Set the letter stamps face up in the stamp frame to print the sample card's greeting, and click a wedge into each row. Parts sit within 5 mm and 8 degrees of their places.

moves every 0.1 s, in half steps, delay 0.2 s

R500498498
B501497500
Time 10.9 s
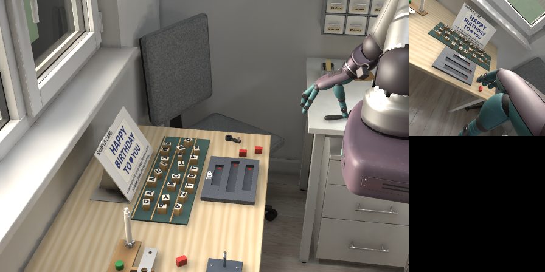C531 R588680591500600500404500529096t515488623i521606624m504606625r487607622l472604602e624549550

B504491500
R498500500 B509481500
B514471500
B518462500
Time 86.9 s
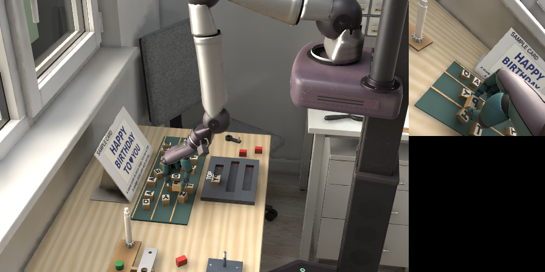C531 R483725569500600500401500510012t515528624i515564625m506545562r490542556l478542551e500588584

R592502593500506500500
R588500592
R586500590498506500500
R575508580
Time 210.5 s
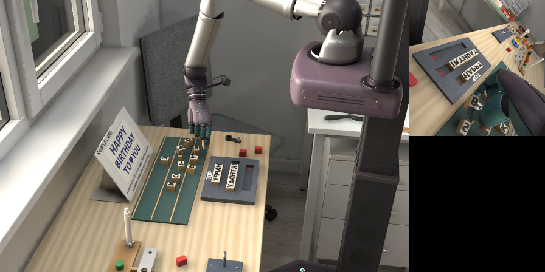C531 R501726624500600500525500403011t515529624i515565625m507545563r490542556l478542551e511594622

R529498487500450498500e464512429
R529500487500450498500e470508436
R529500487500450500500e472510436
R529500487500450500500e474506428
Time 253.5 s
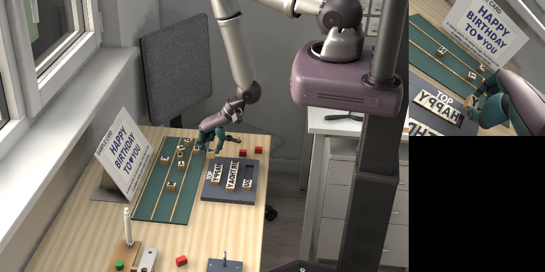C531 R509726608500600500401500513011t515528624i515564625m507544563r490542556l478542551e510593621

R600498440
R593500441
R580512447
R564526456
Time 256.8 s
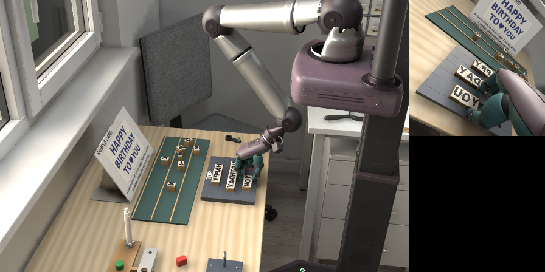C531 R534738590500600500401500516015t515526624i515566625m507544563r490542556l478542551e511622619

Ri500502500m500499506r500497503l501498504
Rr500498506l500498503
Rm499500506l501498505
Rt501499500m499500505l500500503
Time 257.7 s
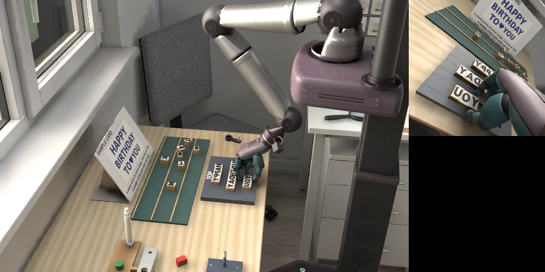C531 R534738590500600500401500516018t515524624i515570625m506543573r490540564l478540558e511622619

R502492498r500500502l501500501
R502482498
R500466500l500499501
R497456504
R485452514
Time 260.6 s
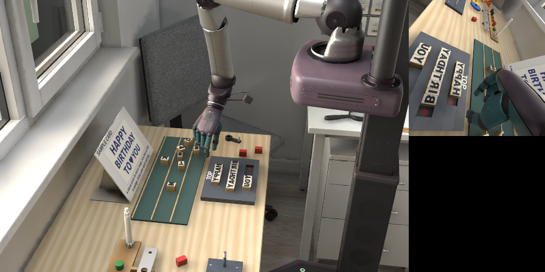C531 R504729615500600500459500409018t515524624i515570625m506543574r490540566l478539560e504598608

R469500527500450500500
R469500527500452500500
R469500529500452500500
R467500529500452500500
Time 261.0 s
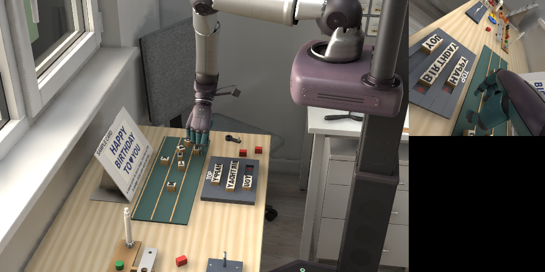C531 R498729620500600500486500401018t515524624i515570625m506543574r490540566l478539560e502602605

R469500527502450500500
R467500527502450500500
R469500527500450500500
R467498529500450500500
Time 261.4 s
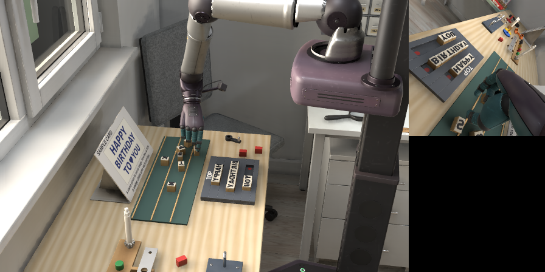C531 R493729624500600500512500401018t515524624i515570625m506543574r490540566l478539560e502607603

R467498529500452500500
R462498534500456500500
R457500537500462500500
R459508538
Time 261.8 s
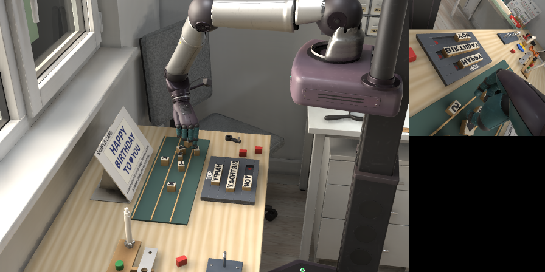C531 R487729629500600500538500408018t515524624i515570625m506543574r490540566l478539560e502613602

R464518530
R478524521
R490526510
R497518504
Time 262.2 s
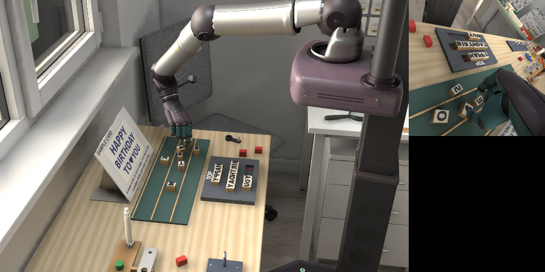C531 R480731634500600500550499413018t515524624i515570625m506543574r490540566l478539560e505621606

hold
hold
hold
R502500500
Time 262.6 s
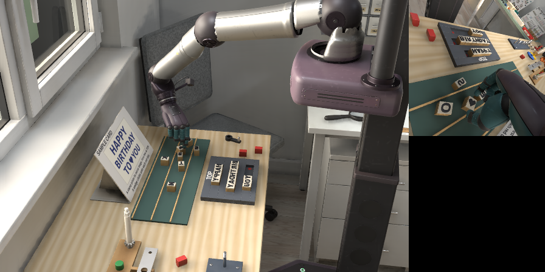C531 R480733635500600500550500413018t515524624i515570625m506543574r490540566l478539560e506624607

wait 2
R502502498
R503506496
R503510494
R503512496
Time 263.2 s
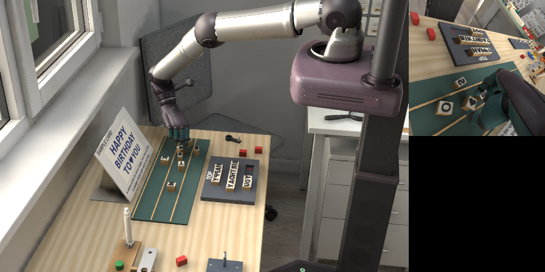C531 R480734635500600500550500413018t515524624i515570625m506543574r490540566l478539560e506625608

R503514496
R504514499
R504514499
R504514499
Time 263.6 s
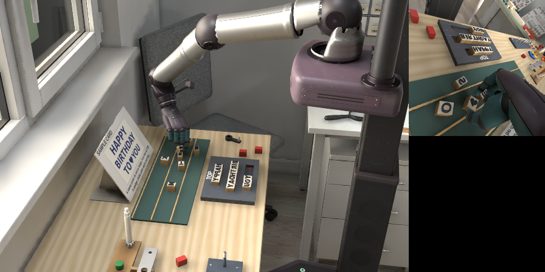C531 R480737634500600500550500413018t515524624i515570625m506543574r490540566l478539560e507627608

hold
hold
hold
Rt500504500i500495500
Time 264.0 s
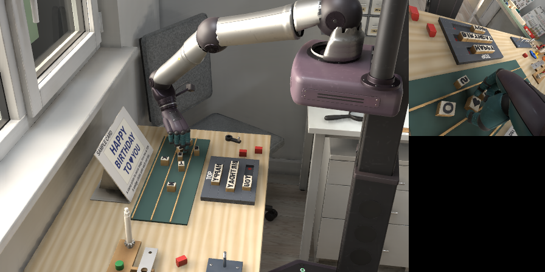C531 R480738634500600500550500413018t515524624i515570625m506543574r490540566l478539560e507628608

hold
Ri500495500
Rt500503501i500495500
Rt500499500i500498499
Rt500505499i501494498r500500499l500500499
Rt501511497i502489497m500500497r500500497l501500497
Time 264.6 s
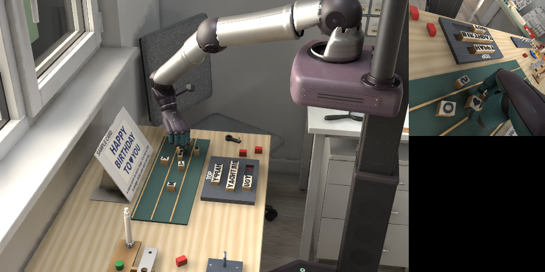C531 R480738634500600500550500413013t515527625i515565626m506543574r490540566l478539560e507628608

Rt501514496i502487496
Rm500500497r500500497
Rt501514496i501487496m500500497r500500497l501501497
Rm500500497
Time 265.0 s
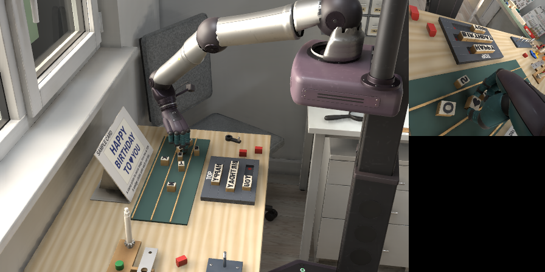C531 R480738634500600500550500413011t515528624i516564625m506543571r490540563l479539557e507628608

Rm500500497r500500497
Rm500500497r500500497l500500498
hold
Rm500500497r500501497l500500498
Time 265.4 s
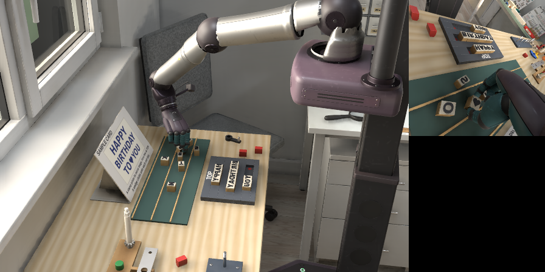C531 R480738634500600500550500413011t515528624i515564625m506543568r490540560l479540555e507628608

hold
R502490500
R502480500m500501498r499501499l500501499
R500466500
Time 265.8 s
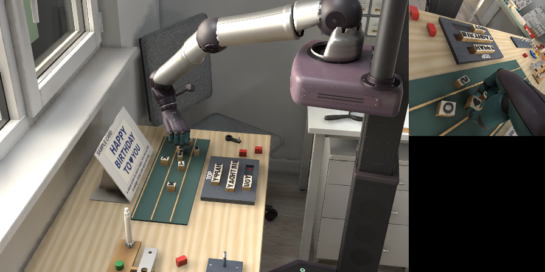C531 R480738634500600500550500413011t516528624i515564625m506543564r490541557l479540552e507628608

R503452496
R510442492m500501499r500502499l500501499
R521438483
R537452476500510500500e480422472
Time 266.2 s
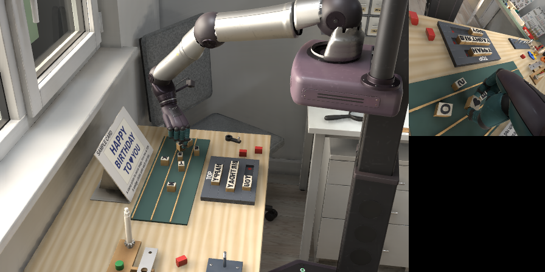C531 R481731634500600500550500413012t515528624i515564625m506545563r490542556l478541551e505622606

R548470468500522500500
R550486468500534498500
R544494469500542498500
R539496474500548498500
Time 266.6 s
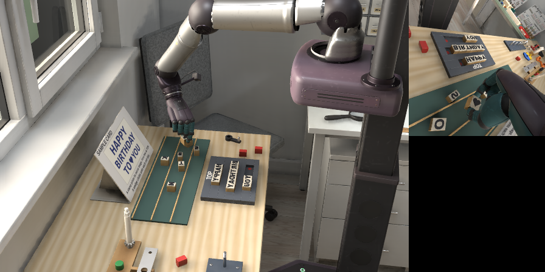C531 R487726629500600500540500408012t516528624i515564625m506545562r490543556l478542551e502610602

R537496476500550500500
R536498478500550500500
R536498480500550500500
R536500478498550500500
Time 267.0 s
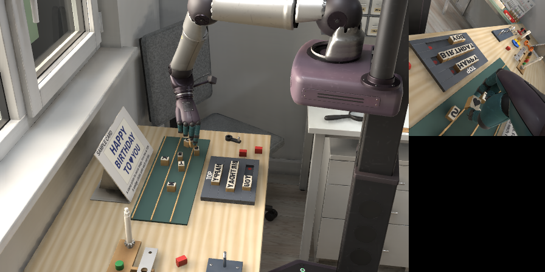C531 R493726625500600500514500401012t516528624i515564625m506545562r490543556l478542551e502604602

R536498478498550500500
R536498478500550500500
R534498478500550500500
R534498478500550500500
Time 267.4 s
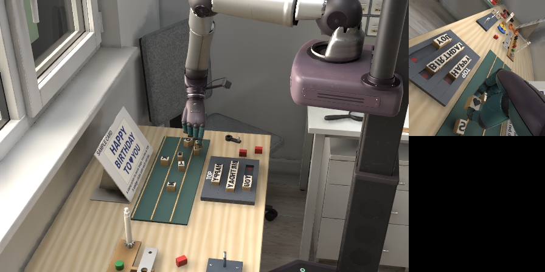C531 R497726622500600500490500401012t516528624i515564625m506545562r490543556l478542551e503600605

R535500476500550500500
R534500478500550500500
R534500478500550500500
R534498478500550500500
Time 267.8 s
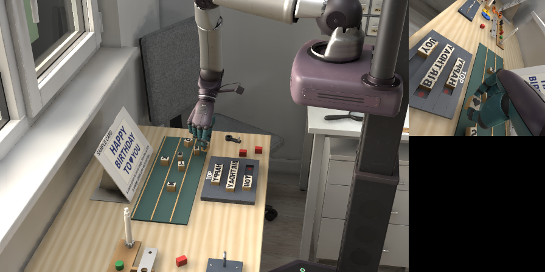C531 R502726619500600500463500407012t516528624i515564625m506545562r490543556l478542551e504596608

R532498477500550500500
R534498478500550500500
R534500478500550500500
R534498478502550500500
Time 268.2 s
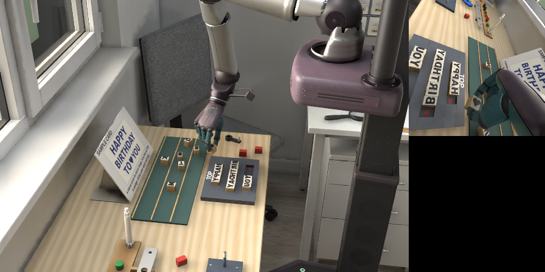C531 R507726615501600500439500420012t516528624i515564625m506545562r490543556l478542551e506593612

R535498476500550502500
R534498478500550500500
R534500478500550500500
R534500479500550500500
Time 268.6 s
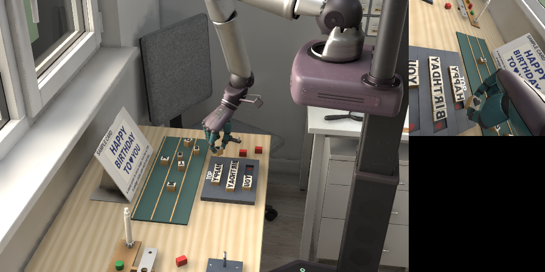C531 R512726612500600500420500440012t516528624i515564625m506545562r490543556l478542551e508592616

R534500478500550500500
R534498478500550500500
R534498478502550500500
R534500478502550500500
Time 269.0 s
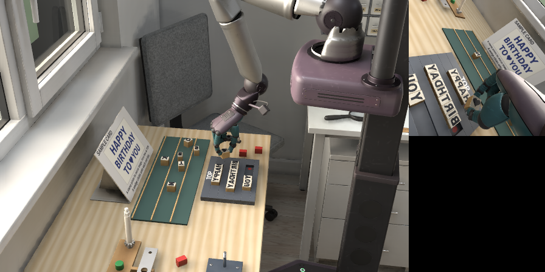C531 R517726608500600499407500464012t516528624i515564625m506545562r490543556l478542551e509593619

R536502478502550500500
R534502478500550500500
R536500478500548500500
R543498475500544500500
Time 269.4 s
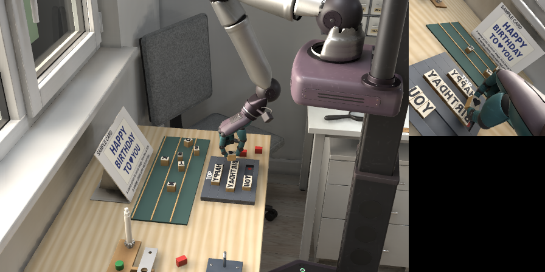C531 R522726605500600500400500490012t516528624i515564625m506545562r490543556l478542551e510597622

R550500470500538500500
R557508463500526500500
R559520462
R546534469
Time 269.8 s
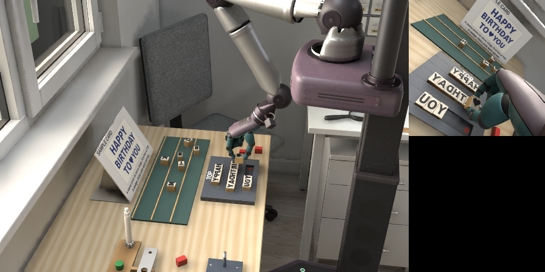C531 R530726600500600500401500512012t516528624i515564625m506545562r490543556l478542551e512604624

R530544481
R514544492
R505538497
R502524498
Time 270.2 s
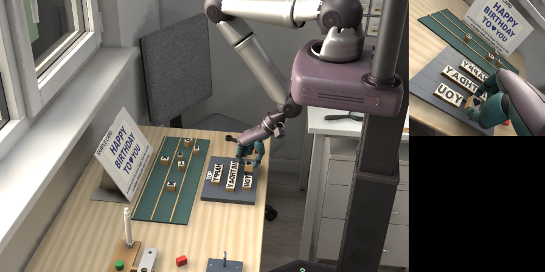C531 R535732597500600500401500514012t516528624i515564625m506545562r490543556l478542551e513615624

hold
hold
hold
hold
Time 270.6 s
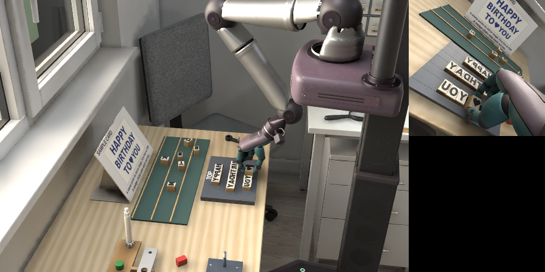C531 R535735596500600500401500514012t516528624i515564625m506545562r490543556l478542551e513618624

R500502500500502500500
R500504500
R498504500
hold
R500502500
R500504500
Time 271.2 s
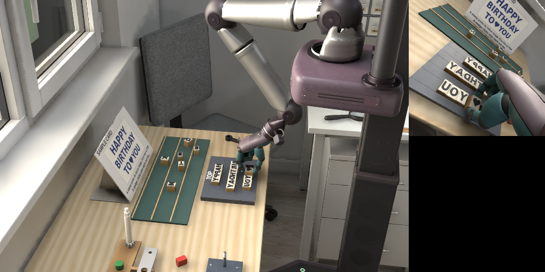C531 R535736596500600500401500515012t516528624i515564625m506545562r490543556l478542551e513619624

R500508498
R501510496
R501508494
R501508492
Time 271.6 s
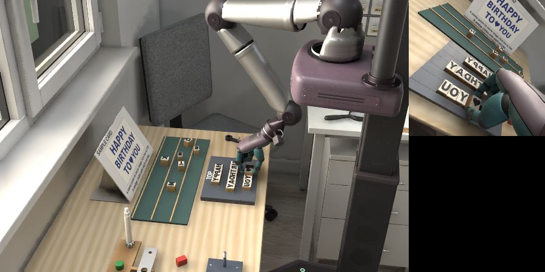C531 R535737596500600500401500515012t516528624i515564625m506545562r490543556l478542551e513619624

R499506494
R499506496
hold
hold
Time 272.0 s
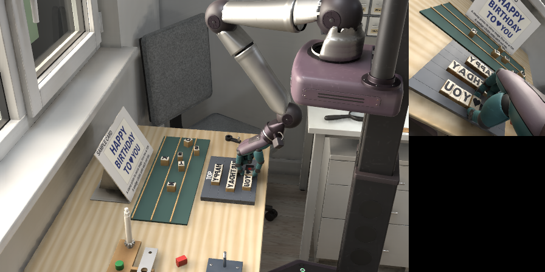C531 R534738595500600500401500515012t515528624i515564625m506545562r490543556l478542551e513621623

R500500498
hold
hold
Rt500507499i501494499
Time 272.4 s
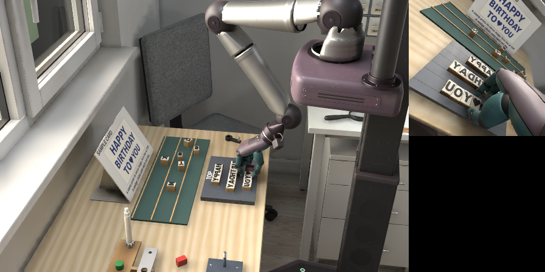C531 R534739595500600500401500515012t515528624i515563625m506545562r490543556l478542551e513621623

Rt501500500i500500501
Rt500498500i500502500
Rt500497500i500503500
hold
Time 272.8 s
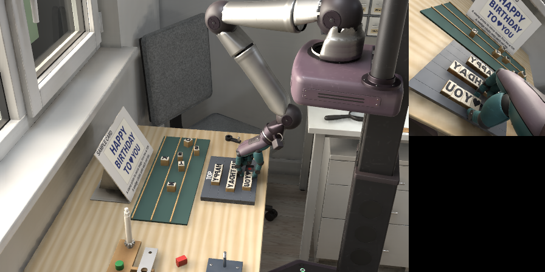C531 R534738595500600500401500515014t515526624i515565626m506545562r490543556l478542551e513621623

hold
hold
Rt500501500
hold
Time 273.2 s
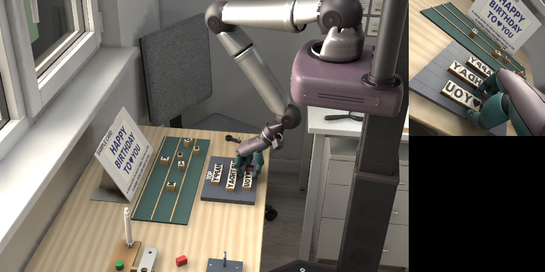C531 R534738595500600500401500515017t515525624i515567625m506545562r490543556l478542551e513621623

hold
R502490500
R502480500
R502466502
R499456506i500502500m500499503r500499502l500499501
R486454520500498500500t500499500m500499506r500497503l501497503
R472460536500494500500i500502500r500498506l501498505
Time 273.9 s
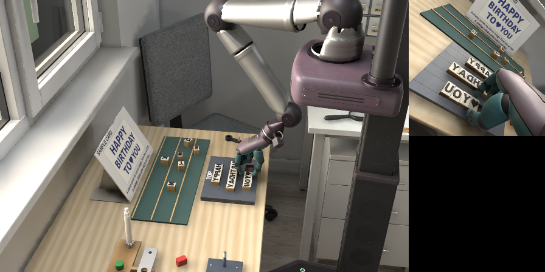C531 R534734595500600500401500515016t515525624i515567625m506545563r490543556l478541551e512617624

R454472553500482500500m500499504r500499504
R442486563500470500500i500501500m500500502r500500503l500500502
R437494570500458500500m500500502r500501504l500500502
R435496572500452500500m500500502
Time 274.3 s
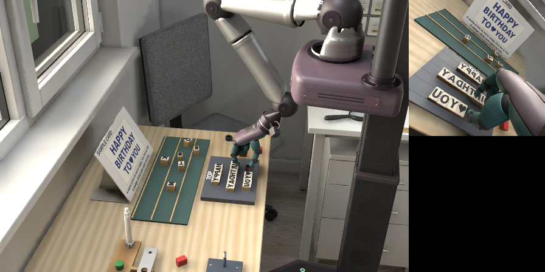C531 R529730600500600500401500510018t515524624i515569625m506544568r490540561l479539556e511606624

R434496574500450500500m500500502r500500502
R434496574500450500500m500500502r500500502l500500502
R434496576500450500500m500500502r500499501
R434496578502450500500m500500502
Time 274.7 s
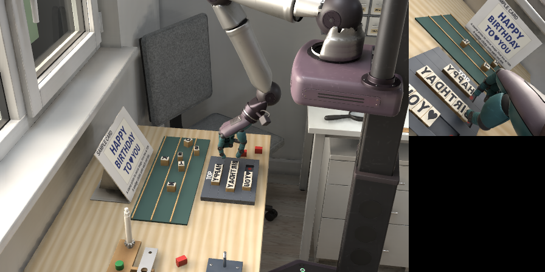C531 R519729611500600499401500485018t515524624i515570625m507543571r490541565l478539557e512597624

R434496578502450500500m500500502l501500501
R436496576502450500500m500500502e497496493
R436498574500450498500
R437500572500450500500
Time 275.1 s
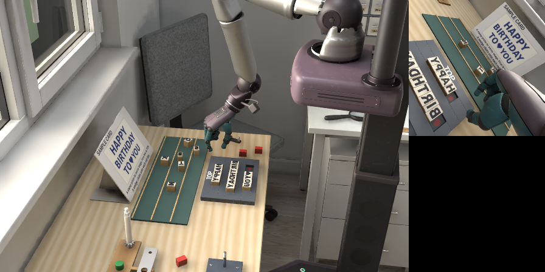C531 R508729623500600500409500459018t515524624i515570625m507543573r490540566l479539559e512593624

R435498572500450500500
R436498574500450500500
R437498570500456500500
R442502565500466500500
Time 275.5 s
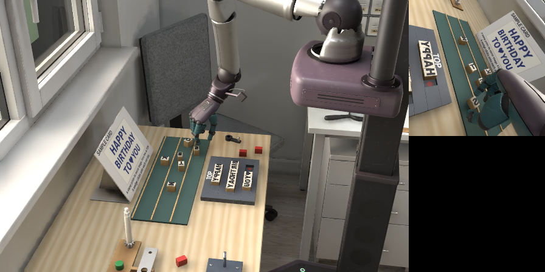C531 R497729635500600500423500436018t515524624i515570625m507543574r490540566l479539559e511597623

R450510552500478500500
R463518540
R477524525
R489524514
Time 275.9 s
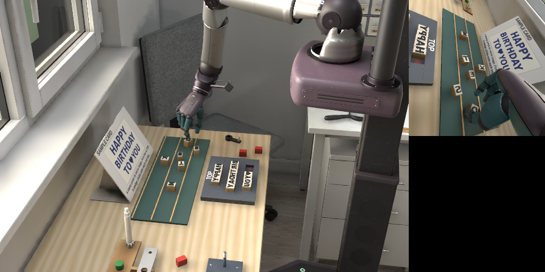C531 R488730645500600499436500423018t515524624i515570625m507543574r490540566l479539559e511605624

R499518506
hold
R502504500
hold
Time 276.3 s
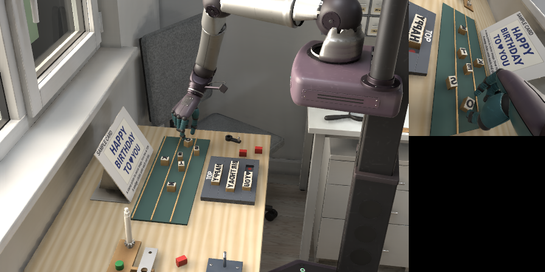C531 R486733647500600499437500422018t515524624i515570625m507543574r490540566l479539559e512609624

hold
hold
R500502498
R498504498
R498508498
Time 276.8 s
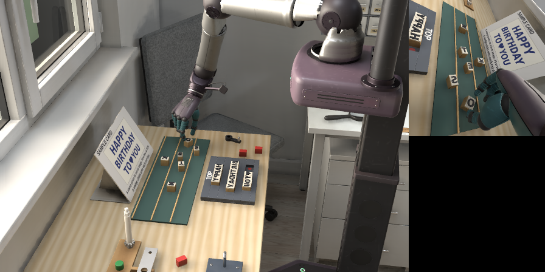C531 R486734647500600500437500422018t515524624i515570625m507543574r490540566l479539559e512609625

R498510498
R500514498
R500516498
R502516498
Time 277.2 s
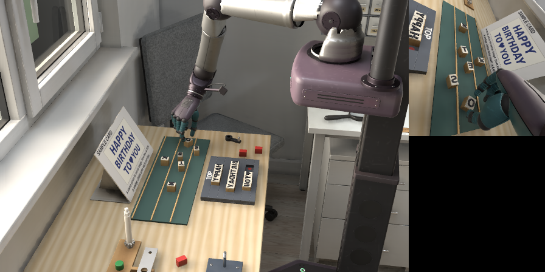C531 R485735647500600500437500422018t515524624i515570625m507543574r490540566l479539559e512611625

R502512498
hold
hold
hold
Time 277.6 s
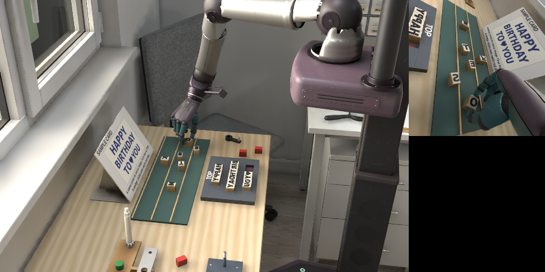C531 R485738647500600500437500422018t515524624i515570625m507543574r490540566l479539559e513613625

Rt500504500i500495500
hold
Rt500504500i500495500
Rt500504500i500494500
